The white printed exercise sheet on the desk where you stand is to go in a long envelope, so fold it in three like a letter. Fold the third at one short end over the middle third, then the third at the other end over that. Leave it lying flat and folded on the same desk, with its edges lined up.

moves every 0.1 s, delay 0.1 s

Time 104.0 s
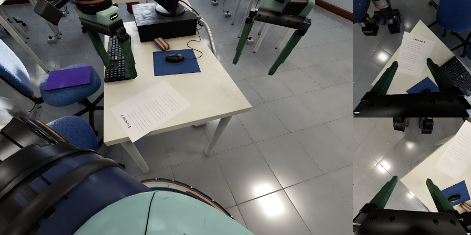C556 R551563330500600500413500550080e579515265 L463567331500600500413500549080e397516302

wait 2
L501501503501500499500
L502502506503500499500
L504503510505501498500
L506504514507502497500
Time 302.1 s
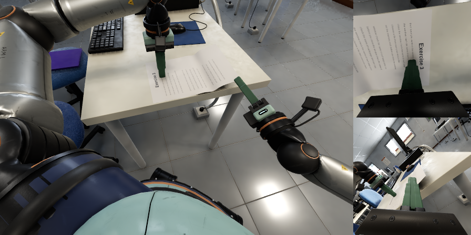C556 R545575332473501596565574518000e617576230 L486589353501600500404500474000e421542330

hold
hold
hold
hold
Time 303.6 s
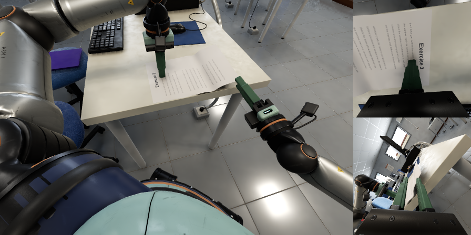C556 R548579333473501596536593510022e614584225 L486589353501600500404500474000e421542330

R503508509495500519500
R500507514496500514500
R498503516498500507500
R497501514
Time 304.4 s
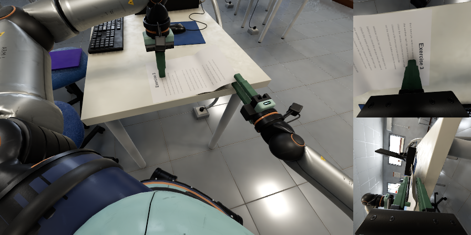C556 R548582341473500596510599503022e610589229 L486589353501600500404500474000e421542330

R492495523502500492500
R490497531502500493500
R489499534501500495500
R490499533501500495500 L500502500
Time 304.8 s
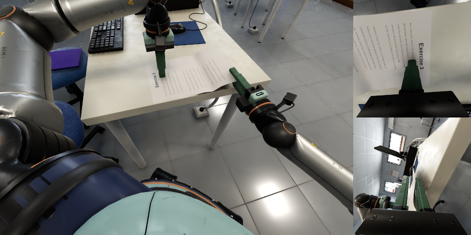C556 R545581351473500596519598505016e605587241 L486589353500600500404500474000e421542330

R492500527501500496500
R496500515 L500503500
hold
hold
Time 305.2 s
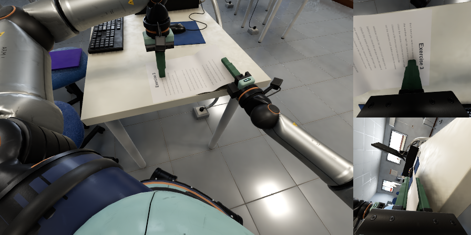C556 R542581361472500596523597507016e602585247 L486589353500600500404500474000e421542330

R500501500
R500501500500500500484
hold
hold
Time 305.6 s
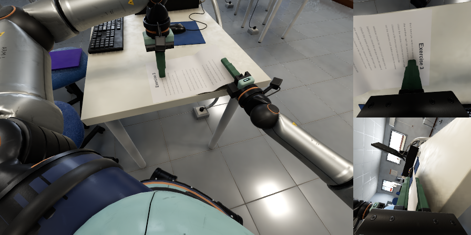C556 R542581361472500596523597507004e602586247 L486589353500600500404500474000e421542330

R500500501
hold
hold
R500500500
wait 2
R499498500502500492500
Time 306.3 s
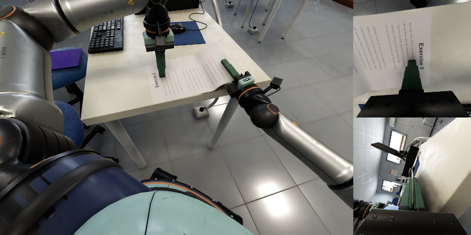C556 R542581361472500596523597507002e602585247 L486589353501600500404500474000e421542330

R498496500505500483500
R498495499506500479500
R497495499506500478500
R496494499507500476500
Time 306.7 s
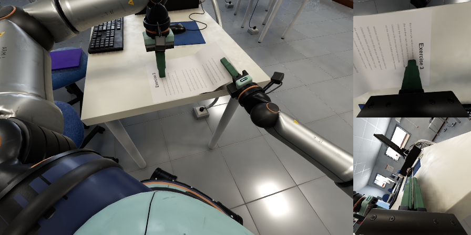C556 R541578360473500596550585514002e604579249 L486589353500600500404500474000e421542330

R495494499507500475500e505476509
R495494499507500474500
R494494499507500473500
R493494498508500473500 L500502500
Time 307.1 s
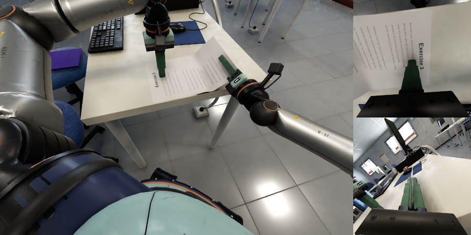C556 R538575360473500596579557522002e606568253 L486589353500600500404500474000e421541330

R492494498508500473500
R491494498508500472500
R490495498508500471500 L500503500
R489497497508500471500
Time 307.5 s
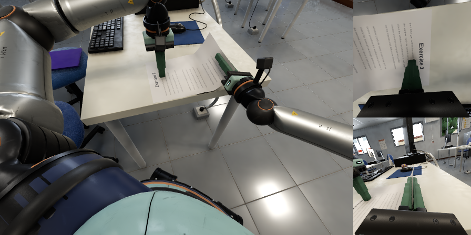C556 R535573359473500596595516527002e605558257 L486589353500600500404500474000e421541330

R489499497508500471500
R489501497508500471500
R488502497508500472500
R488502497507499473500
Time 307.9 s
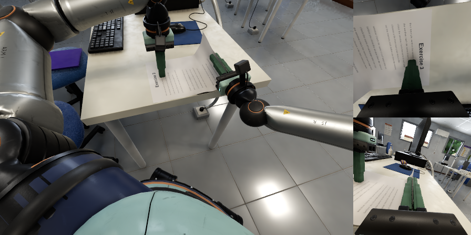C556 R530572357473500596592470526002e601549261 L486589353500600500404500474000e421541330

R488502497507499472500e485476511
R489503497507500473500e485478510
R490505497507500475500e484484510
R491508497507500476500e485488509
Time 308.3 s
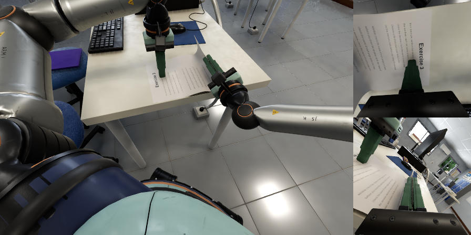C556 R525574356473501596572434521002e595541265 L486589353500600500404500474000e421542330

R491509498507500476500e484489509
R492510498506500479500e483491509
R493510499505500480500
R495510499505500482500 L500502500
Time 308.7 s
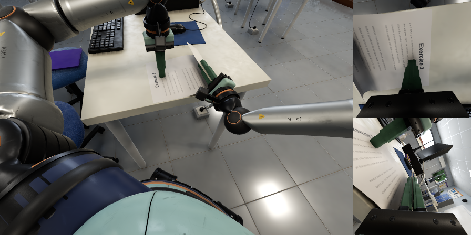C556 R521578355473500596546412513002e588536269 L486589353500600500404500474000e421542330

R496511499505500483500
R496511499504500484500 L500503500
R496509499504500486500e493503504
R497509499503500488500e500510502
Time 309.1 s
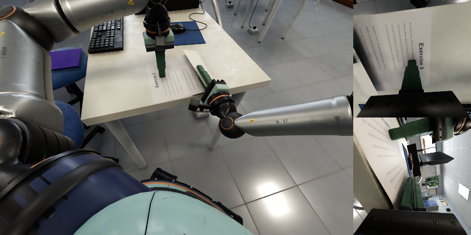C556 R520582354473500596523403507002e584536271 L486589353501600500404500474000e421542330

R498508499503500490500e502511501
R499505500502500494500e503508500
Re501503500
hold
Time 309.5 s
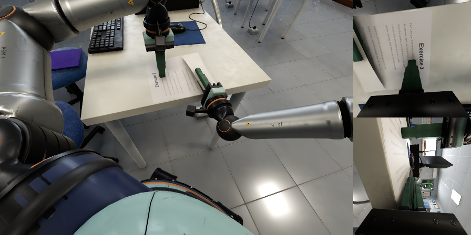C556 R519584354473500596513401504002e584539272 L486589353500600500404500474000e421542330

hold
L500502500
hold
R500501500500502500500
R499501501500503500500 L500503500
R499501501500504500500
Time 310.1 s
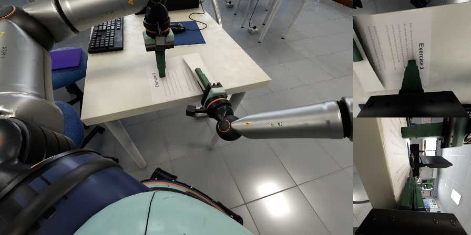C556 R519584354474500597514401504002e583539272 L486589353500600500404500474000e421542330

R500501501500504500500
hold
hold
hold
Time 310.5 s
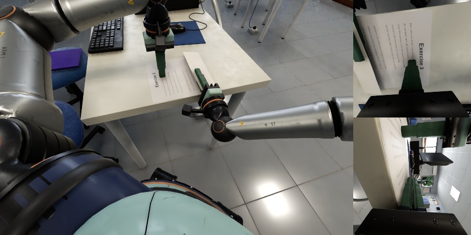C556 R519585355478500598514401503002e582540273 L486589353500600500404500474000e421542330

R500501500
R501502500
R501503500
R500504501
R500504501
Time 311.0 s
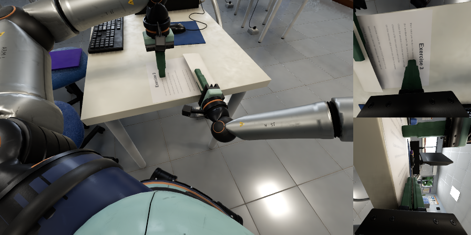C556 R519585355478500598514401503002e582541273 L486589353501600500404500474000e421542330

R500505500
hold
hold
R500504500
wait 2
L500486500
L502473500500499501500
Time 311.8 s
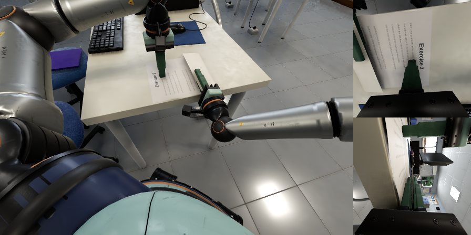C556 R519585355478500598514401503002e582540273 L486587353500600500404500474000e421541330

L513469501
L525475500
L536485500
R500503500 L543495500
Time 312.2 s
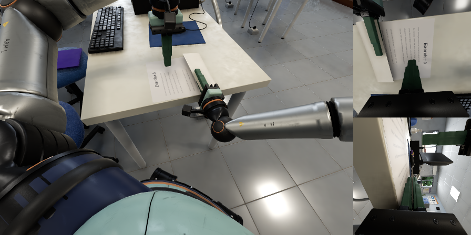C556 R519585355478500598514401503002e582541273 L496576353500600500404500473000e432536333

L547501500
R500504500 L546501500501500500500
L546501500
L544502500
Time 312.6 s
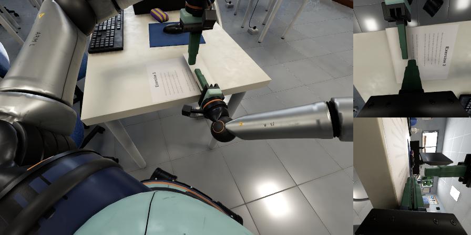C556 R519585355478500598514401503002e582541273 L517576353499600500404499473000e451534335

L536508500
L526514500
R500503500 L513511501
hold
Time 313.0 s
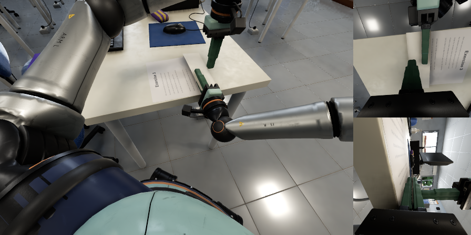C556 R519585355478500598514401503002e582540273 L528580353499600500404499473000e463535335

hold
R500504500 L500500500
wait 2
L500500500
L501499500e500495499
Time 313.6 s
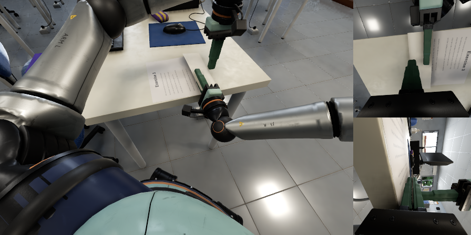C556 R519585355478500598514401503002e582541273 L529580353499600500404500473000e462535335

R500503500
hold
R500504500
hold
L500503495
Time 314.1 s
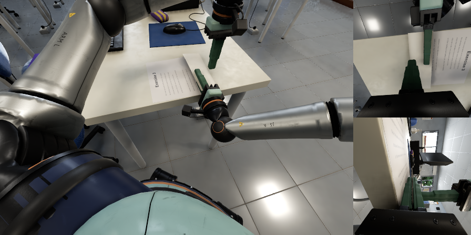C556 R519585355478500598514401503002e582541273 L529580353500600500404500473000e463534334

L501508488
L502511487
L502513491
R500503500 L501513495
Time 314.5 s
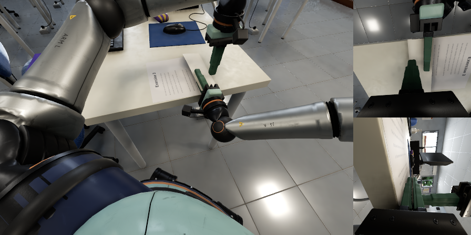C556 R519585355478500598514401503002e582541273 L530584348499600500404499473000e462536335

R500500500 L500511498
R500499500 L499508500
L499507500
L500506500
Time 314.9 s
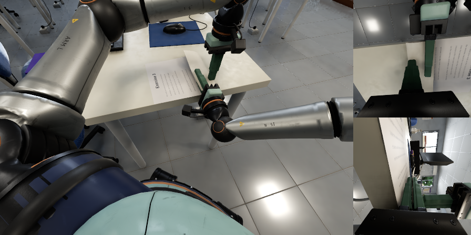C556 R519585355478500598514401503002e582540273 L529588347499600500404499473000e461538335

hold
L501503500
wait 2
L501503497
L502503493
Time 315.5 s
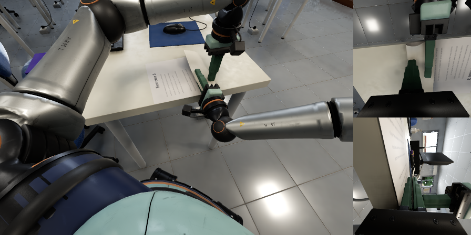C556 R519585355478500598514401503002e582541273 L529588347499600500404499473000e461538335

L503503489
L503502488
L503502487
L503502487
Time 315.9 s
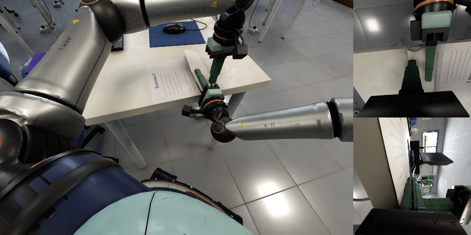C556 R519585354479500598514401503002e582541273 L530588344499600501404499473000e462538335

L503502487
L503502486
L504502485
L504502487
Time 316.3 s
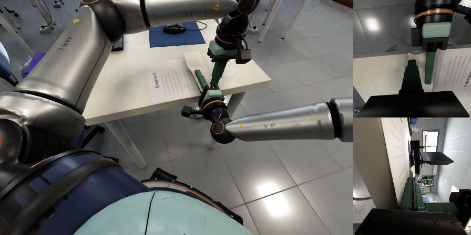C556 R519585354479500598514401503002e582540273 L531589339499600501404499473000e462538335

L502501494499500499500
hold
hold
hold
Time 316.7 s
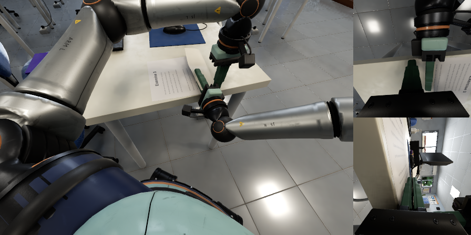C556 R519585355478500598514401503002e582541273 L532589337500600500404500473000e462538335

L498500504
L497500510
L496501514
L496501515
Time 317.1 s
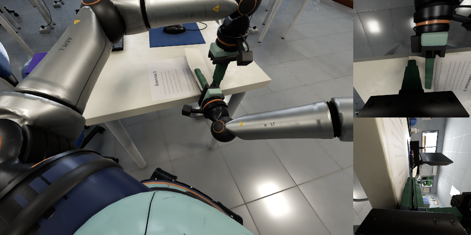C556 R519585355478500598514401503002e582541273 L531589340500600500404500473000e461538335

L496500515
L496501515
L495501516
L495501516
